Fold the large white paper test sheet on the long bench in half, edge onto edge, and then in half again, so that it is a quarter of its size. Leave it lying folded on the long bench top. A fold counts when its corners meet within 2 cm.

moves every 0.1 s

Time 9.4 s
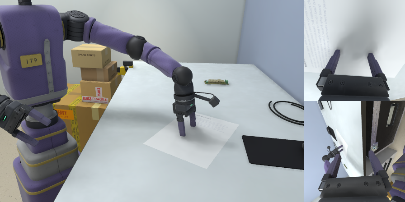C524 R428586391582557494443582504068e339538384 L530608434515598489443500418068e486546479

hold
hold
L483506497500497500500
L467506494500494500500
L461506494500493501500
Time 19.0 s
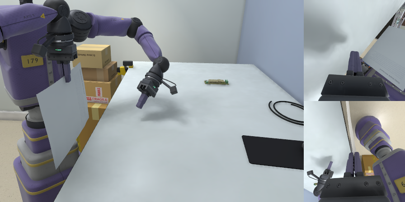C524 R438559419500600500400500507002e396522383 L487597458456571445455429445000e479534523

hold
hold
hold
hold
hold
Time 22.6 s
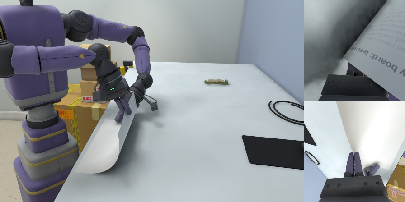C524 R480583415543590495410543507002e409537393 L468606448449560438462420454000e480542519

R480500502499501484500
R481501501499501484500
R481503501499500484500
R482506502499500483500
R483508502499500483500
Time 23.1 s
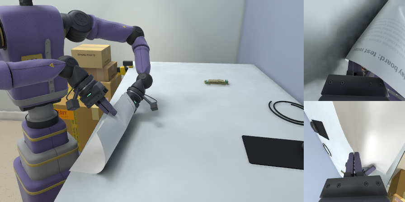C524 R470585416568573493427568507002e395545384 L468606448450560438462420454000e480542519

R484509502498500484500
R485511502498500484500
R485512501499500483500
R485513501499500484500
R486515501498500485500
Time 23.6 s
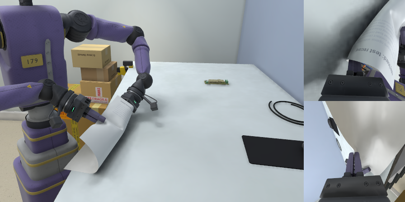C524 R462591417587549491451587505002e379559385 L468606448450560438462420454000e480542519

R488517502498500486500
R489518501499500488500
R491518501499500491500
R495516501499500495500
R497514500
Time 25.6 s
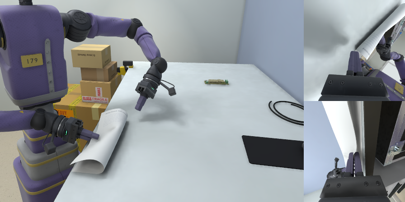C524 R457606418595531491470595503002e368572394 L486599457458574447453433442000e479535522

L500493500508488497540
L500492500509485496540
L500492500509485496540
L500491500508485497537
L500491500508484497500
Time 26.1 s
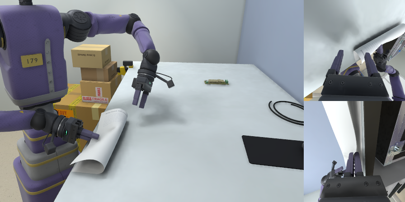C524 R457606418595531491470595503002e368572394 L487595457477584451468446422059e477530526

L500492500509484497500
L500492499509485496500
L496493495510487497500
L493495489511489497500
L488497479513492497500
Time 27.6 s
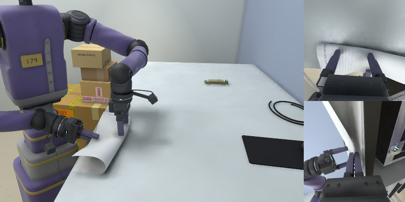C524 R457606418595531491470595503002e368572394 L476605430500600500490500400067e485551485

L506515500
L503509501
L501503503
L501495506
L500487511
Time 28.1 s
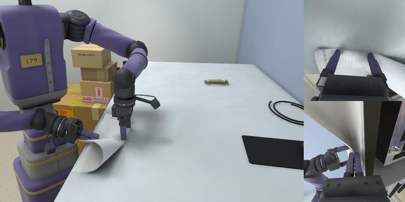C524 R457606418595530491470595503002e368572394 L478607431500600500490500400067e485552486

L499486516
L499493519
L500502517
L500508514
L501512508
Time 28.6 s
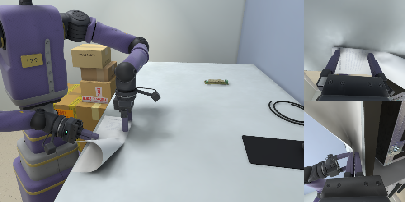C524 R457606418595531491470595503002e368572394 L478606439501600500490500400067e485550494

L502512503
L501507500
L500502500
L500491495
L500477487
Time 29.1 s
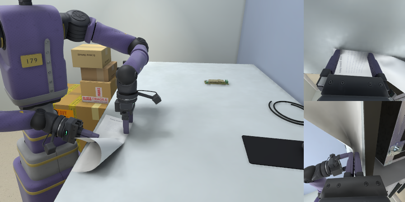C524 R457606418595531491470595503002e368572394 L479607439500600500490500400067e485550494

L500470476e504491476
L500472465e502492465
L499477457e498494456
L496480453
L493484450
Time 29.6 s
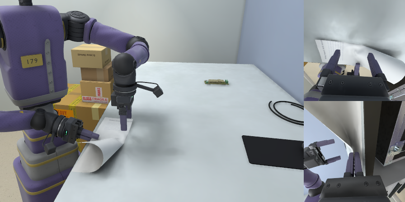C524 R457606418595531491470595503002e368572394 L479593419500600501490501400067e485546474

L490488450
L485493453
L482498458
L482508469
L486517479
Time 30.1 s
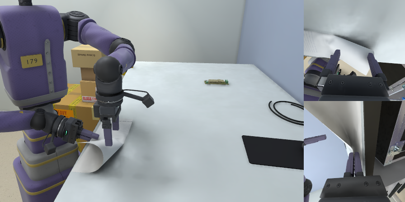C524 R457606417595530491470595503002e368572394 L471591395500600501490501400067e473544451

L494523489
L502526496
L507525500
L509523501
L508520501
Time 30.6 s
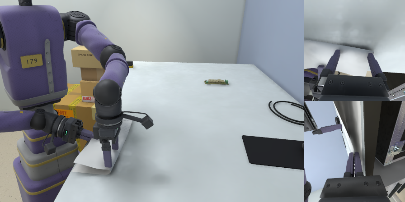C524 R457606417595530491470595503002e368572394 L473605391500600501490501400067e467549447

L507515501
L504510502
L503506502
L501495506
L500487512
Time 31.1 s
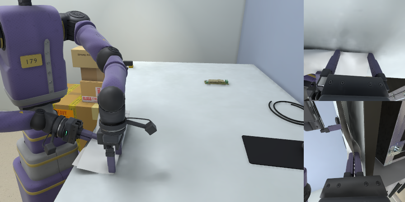C524 R458606417595530491470595503002e368572394 L474607392500600501490501400067e466550446

L499487517
L499493520e517499518
L499502519
L501508515
L502511509
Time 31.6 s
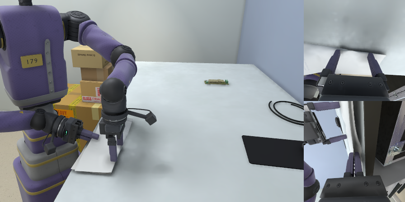C524 R458606417595530491470595503002e368572394 L475606400501600500490500400067e474551456

L502512504
L502509502
L501503502
L501494507
L501485514
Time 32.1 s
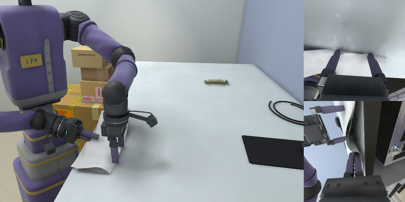C524 R457606417595530491470595503002e368572394 L475607402500600500490500400067e475552457

L500485523
L499493529
L500502528
L502509521
L503513512
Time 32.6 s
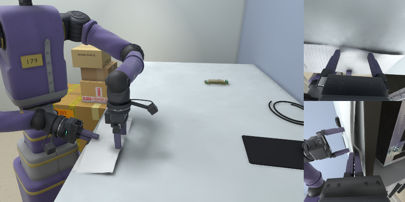C524 R457606417595530490470595503002e368572394 L476605414501600499490500400067e481552470

L502514505
L501509502
hold
hold
hold
R499500500500500501510
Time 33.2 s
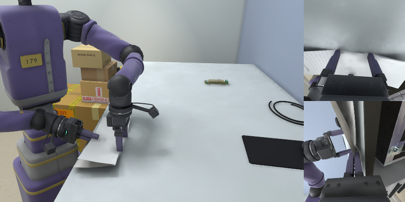C524 R457606417595530491470595503002e368572394 L476608415500600500490500400067e481553471

R499498500500500501509
R498497501
R496498501
R488496501
R479495502
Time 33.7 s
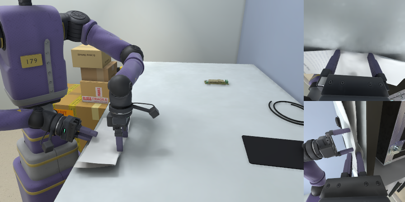C524 R455604417595531491469595503011e366571393 L477608415500600500490500400067e481553471

R475495503
R477495503
R486497502
hold
hold
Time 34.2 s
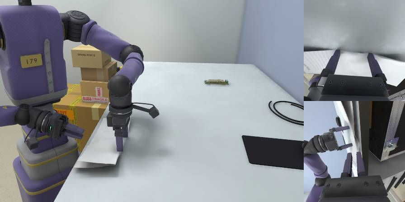C524 R446602418595531491469595503011e358569392 L477608415500600500490500400067e481553471

hold
R500499501
hold
R496498500500500503540 L501504501500503500500
R489496499500499508540 L501502498500507500500
R485493498501499511540 L501501496500511499500
R484493498501499512540 L501501494500514499500
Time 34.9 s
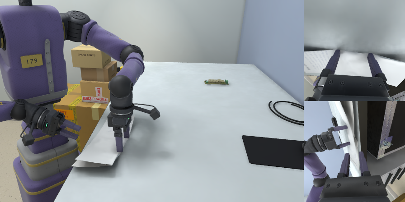C524 R442601417591541492459591504029e356565389 L477608414500600500481500402067e481553470

R483493498501499513539 L501501493500517500500
R482493497501499513500 L502501493500518500500
R486495498501499510500 L501501493500517500500
R494497500500499505500 L501501493500517500500
L500501493500518500500
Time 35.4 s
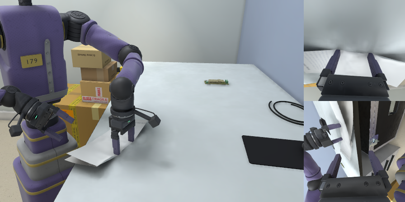C524 R435598416582557494443582504068e354557385 L479608409500600500451500413067e479552465

L500501493500518499500e496495489
L499501494500518499500
L499501494500518500500
L498501494500518500500
L498500495500517500500
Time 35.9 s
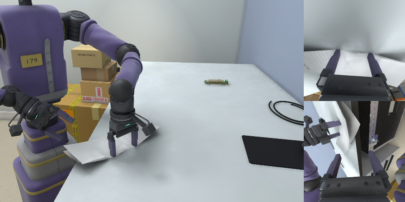C524 R435598416582557494443582504068e355557385 L479608405500600500424500434067e478550461

L498500496500517500500
L498501496500518500500
L498501496500518500500
L497500496499518500500
L495500497499518500500
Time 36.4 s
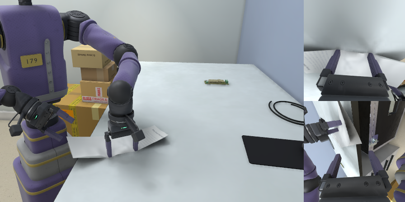C524 R435598416582557494443582504068e355557385 L478608403500600500407500463067e476550458

L494501499500517500500
L493501499500517500500
L492500500500518500500
L492500500500518500500
L492501500500518500500
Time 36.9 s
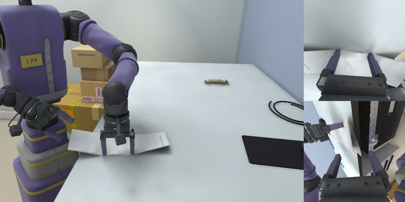C524 R435598416582557494443582504068e355557385 L475608402500600500400500494067e476550457

L493494502499514500500
L497484505
L500478510500499500500e509488507
L502478518500494500500
L504483528500491500500
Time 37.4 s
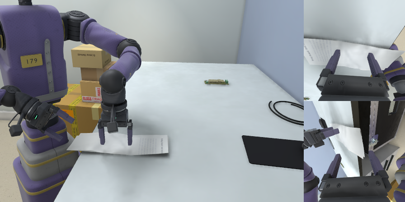C524 R435598416582557494443582504068e355557385 L474600406500600499400501503067e480546462

L505487536501489501500
L506490541501487501500
L506491543500486500500
L506491544501486500500
L507491545501486501500
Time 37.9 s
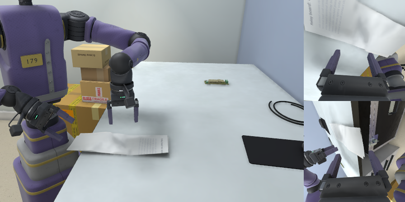C524 R435598416582557494443582504068e354557385 L477594427501600499402500479067e487543483

L507492544501486501500
L506491544501486500500
L504493534501489500500
L501497516
R499500500 L500499504
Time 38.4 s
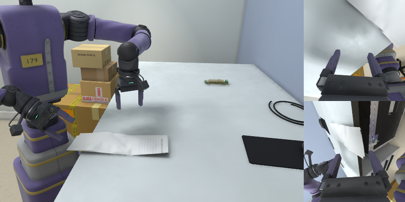C524 R435598416582557494443582504068e355557385 L480591445500600499409500460067e487539501

hold
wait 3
R499499501
hold
hold
R502498501500500500460
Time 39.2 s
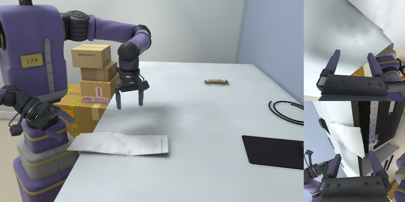C524 R435598416582557494443582504068e355557385 L480591446500600500409500460067e487539501

R504496501500500500460
R506495500500500500460
R508496500500500500460
R511498500500500500460
R515500500500500500463e518500497
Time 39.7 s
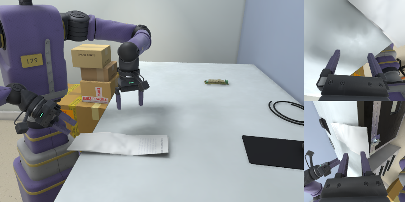C524 R440596416581558494442582504022e359558384 L480591446500600500409500460067e487539501

R519502500e522501498
R522505501e523504501
R521508501e521505503
R517510500e516506503
R510512500e510506504
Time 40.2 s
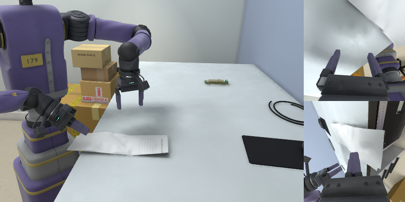C524 R451600416581558494442582504000e371560384 L480591446500600500408500460067e487539501

R504513501e505506504
R500513501
R499512501
R500507503
R501501505
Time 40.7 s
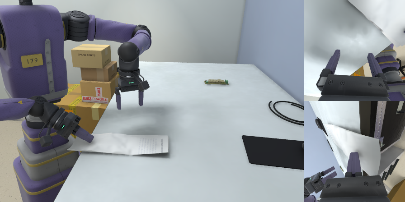C524 R453606417582558494443582504000e372564387 L480591446500600500409500460067e487539501

R500500506
R500500506
hold
R500500501
hold
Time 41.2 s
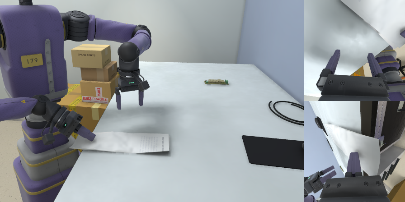C524 R454606419581558494442582504000e373565388 L480591446500600500409500460067e487539501

hold
R499501500
R499503500
R499503501
R499503502
R500503503
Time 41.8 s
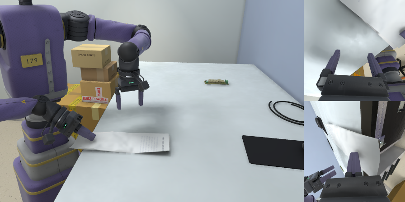C524 R454606420582557494443582504000e373565388 L480591446500600500409500460067e487539501

R500503504
R500503504
R500503504
R499503503
hold
hold
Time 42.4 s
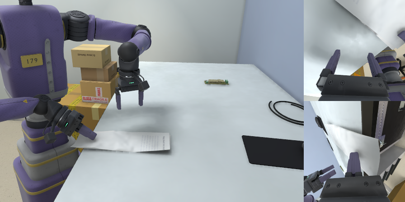C524 R454606421582557494443582504000e374566389 L480591446500600500409500460067e487539501

R499503501500500495500 L490503496501507500460
R499502501500500489500 L481506491501515500460
R498501500499500488500 L478507489502517500460
R498501500499500488500 L479507490502517500460e501505479
R498501500499500487500 L480508490502517501460e501504479
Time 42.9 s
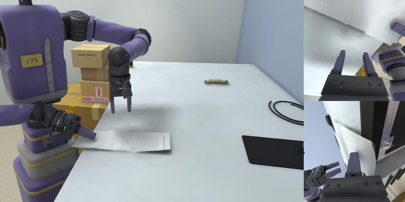C524 R454606421591541493459591503000e368570392 L472594441500600503401501483036e488542494

R498500500499500487500 L480508490502517501464
R499500500499500487500 L479507491502516500500
R499500500499500488500 L480507492502513500500
R498500501500500493500 L481509493501510500500
R498500501500500498500 L482510495500506500500
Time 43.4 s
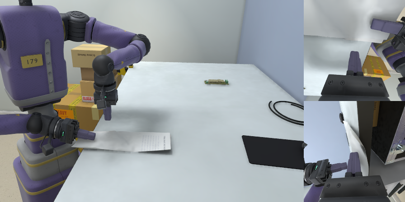C524 R454606421597521493479598502000e363576398 L462599436501600506400500510000e486546483

L482509497500503501500
L483509497
L483510498500500500500
L485510498
L490506499
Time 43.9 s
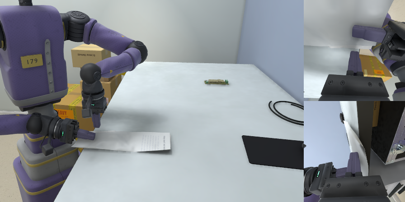C524 R454606421598521493479598501000e362576398 L453605434501600507401500513000e484551477

hold
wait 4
L500499501
hold
L500500501
hold
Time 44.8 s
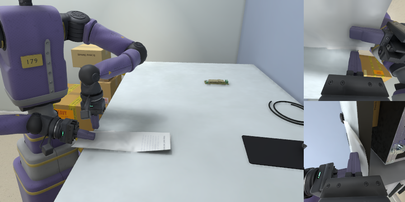C524 R454606421598521493479598501000e362576398 L452605434500600506401500512000e484551477

hold
L499502501
L499506501
L499507501
L499506501
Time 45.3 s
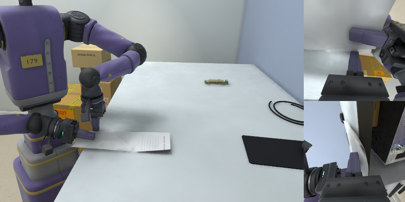C524 R454606421598521493479598501000e362576398 L452608435501600507401500513000e483552477

L499504500
R499501500
R500501501
R500501502
R500501503
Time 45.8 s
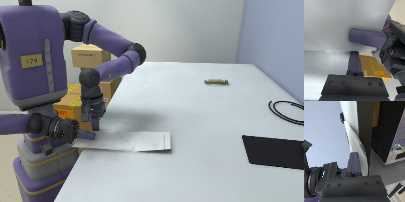C524 R454606421598521493479598501000e363576399 L452608434501600506401500513000e483552477

R500501504
R501501504
R501501504
hold
hold
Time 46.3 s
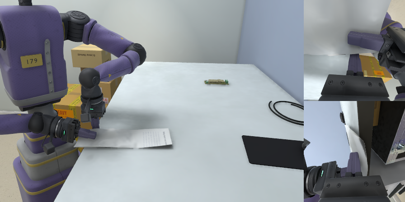C524 R455606423598521493479598501000e363577399 L452608434501600506401500513000e483553477

hold
R499501500
R498501498
R498501497
R498501497
R498501497
